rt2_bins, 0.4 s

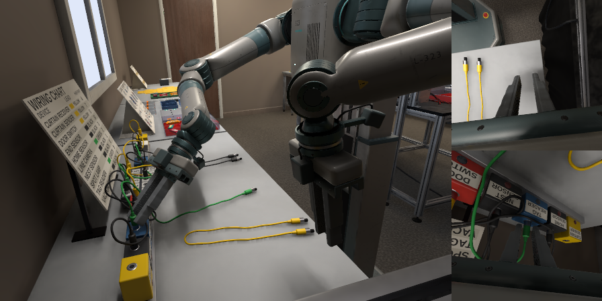R 700 275 92, 67 39 -63, -51 86 0, 22. L 361 498 128, -17 0 -99, 0 100 0, 24. Base. Camera 624 841 447, -22 -90 -36, -96 26 -6

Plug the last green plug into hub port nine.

0 106 116 155 115 157 125 212 128 128 128 128 128 128 206 128 128 128
